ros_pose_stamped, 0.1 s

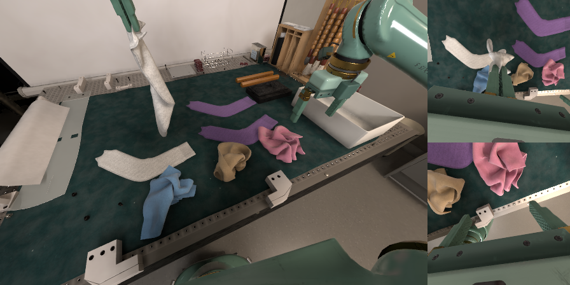R 431 -373 1027, 0 0 -100, 0 -100 0, 110. L 577 63 1226, 24 -5 -97, -6 -100 3, 3. Base. Camera 174 -18 1290, 63 -15 -76, -22 -97 0
right_pose: {position: {x: 0.4311, y: -0.3729, z: 1.0267}, orientation: {x: 1.000, y: 0.000, z: 0.000, w: 0.000}}
right_gripper: {position: 0.1100}
left_pose: {position: {x: 0.5775, y: 0.0626, z: 1.2257}, orientation: {x: 0.992, y: -0.026, z: 0.120, w: 0.020}}
left_gripper: {position: 0.0031}
base: {forward: 0.0000, left: 0.0000, turn_left: 0.000}

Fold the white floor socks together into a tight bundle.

right_pose: {position: {x: 0.4311, y: -0.3728, z: 1.0268}, orientation: {x: 1.000, y: 0.001, z: 0.000, w: 0.000}}
left_pose: {position: {x: 0.5740, y: 0.0532, z: 1.2232}, orientation: {x: 0.992, y: -0.043, z: 0.120, w: 0.022}}
left_gripper: {position: 0.0000}
